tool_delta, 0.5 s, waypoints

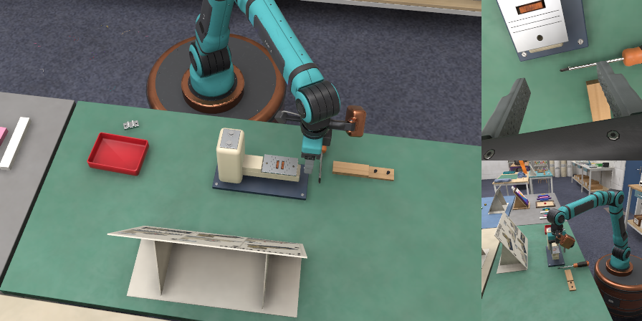R 159 1182 792, 0 100 0, 15 0 99, 70. Camera 1295, -2 83 55, 100 2 0

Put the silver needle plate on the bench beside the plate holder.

R574487518501501500499
